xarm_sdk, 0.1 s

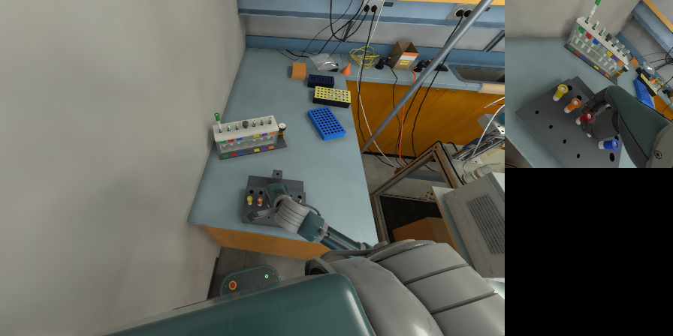R 356 -142 76, 4 1 -100, 100 -7 4, 11, tips 15 34 124, 24 60 125, 6 60 125, -10 40 66, -21 39 59. Base. Head -13 58. Camera 118 -19 737, 52 -11 -85, -22 -98 0
arm.set_servo_cartesian([355.6, -142.2, 76.0, 177.5, -0.7, 85.8])
arm.set_gripper_position(97)
arm.move_thumb(15.0, 34.1, 124.3)
arm.move_index(24.0, 59.9, 125.4)
arm.move_middle(6.2, 60.2, 125.1)
arm.move_ring(-10.1, 40.0, 65.8)
arm.move_little(-21.1, 38.8, 59.4)
base.move(0.0, 0.0, 0.0)
head.move(-12.6, 58.0)

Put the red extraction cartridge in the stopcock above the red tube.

arm.set_gripper_position(0)
arm.move_thumb(16.0, 42.1, 121.7)
arm.move_index(22.9, 54.8, 123.8)
arm.move_middle(6.2, 55.1, 123.5)
arm.move_ring(-10.1, 40.0, 63.3)
arm.move_little(-21.1, 39.3, 57.4)
base.move(0.1, 0.1, 0.0)
head.move(-12.7, 58.0)
